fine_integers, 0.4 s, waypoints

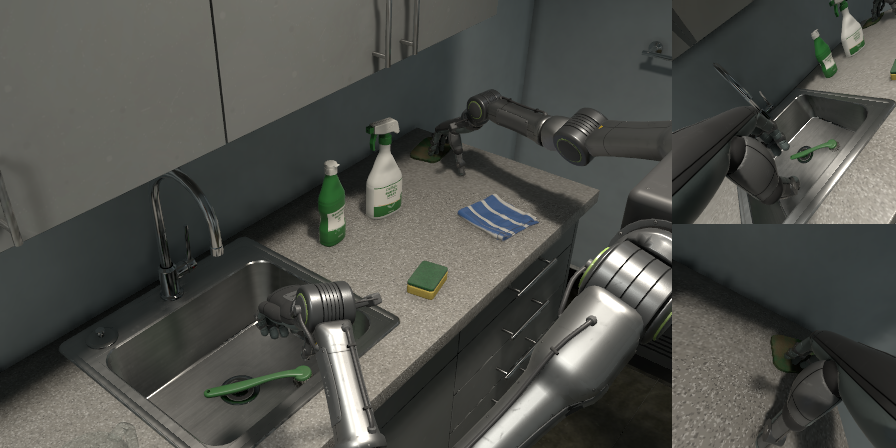R 878 -542 931, 2 -1 -100, 95 -31 3, 114, tips 18 -13 147, 25 124 148, 5 125 149, -15 125 144, -33 122 123. L 581 390 1064, 16 -6 -98, -92 34 -17, 44, tips 18 -25 148, 25 -86 149, 5 -86 149, -15 -87 145, -33 -90 130. Camera -124 1068 1963, 56 -62 -55, -75 -66 -2
87826,-54221,93127,25228,18323,162,11420,1796,-1328,14679,2468,12439,14829,471,12465,14907,-1498,12498,14447,-3288,12159,12311,58100,39005,106420,-17356,24908,-2207,4354,1783,-2505,14837,2490,-8637,14891,506,-8640,14931,-1486,-8702,14469,-3288,-8962,13011

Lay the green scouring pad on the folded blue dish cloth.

87752,-54258,92875,25216,18297,156,11420,1801,-1326,14682,2471,12449,14844,468,12482,14905,-1444,12572,14446,-3319,12357,12248,58082,38996,106429,-17355,24909,-2209,4375,1787,-2504,14842,2487,-8641,14888,509,-8656,14936,-1483,-8691,14453,-3281,-8979,13011
